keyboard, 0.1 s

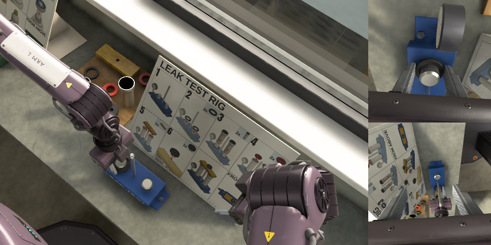R 158 636 162, -26 94 21, -64 0 -77, 75. L -93 923 324, 14 98 -11, 61 0 79, 46. Base. Camera 970, 9 89 44, 100 -10 0

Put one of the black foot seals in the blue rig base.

L> f1 x10
